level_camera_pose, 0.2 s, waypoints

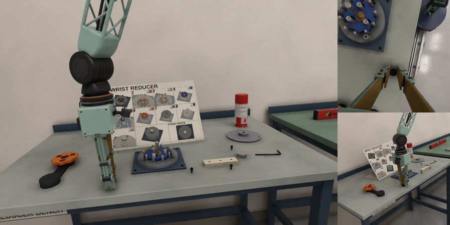R -206 342 563, 0 100 0, 13 0 -99, 26. Base. Camera 367, -2 25 97, 100 6 0
R449585391500600500513500401026 B500500500

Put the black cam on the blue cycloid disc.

R449583391500600500514500401000
